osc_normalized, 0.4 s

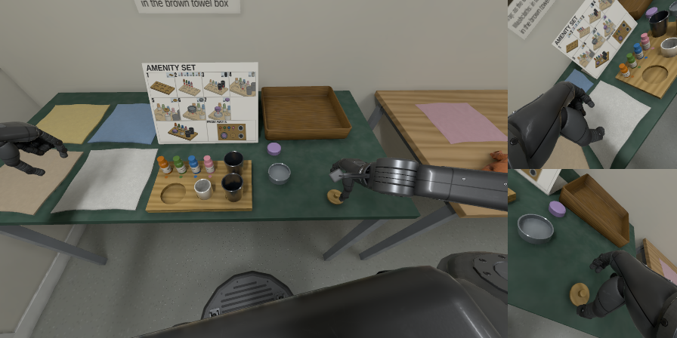R 331 -342 84, 0 0 -100, 97 -24 0, 75, tips 15 2 125, 23 92 126, 6 91 126, -10 40 66, -21 39 60. L 466 408 224, 0 0 -100, -82 57 0, 27, tips 15 -18 124, 16 -76 125, 6 -43 74, -10 -40 66, -21 -39 60. Base. Head -12 52. Camera 72 -15 592, 59 -13 -80, -21 -98 0

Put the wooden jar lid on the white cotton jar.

[-0.016, -0.079, -0.082, 0.001, 0.001, -0.016, -0.57, 0.000, 0.000, 0.000, 0.000, 0.000, 0.000, 0.000, 0.000, 0.000, 0.000, 0.000, 0.000, 0.000, 0.000, 0.000, 0.000, 0.000, 0.000, 0.000, 0.000, 0.000, 0.44, 0.000, 0.000, 0.000, 0.000, 0.000, 0.000, 0.000, 0.000, 0.000, 0.000, 0.000, 0.000, 0.000, 0.000, 0.000, 0.000, 0.000, 0.000, 0.000, 0.000]
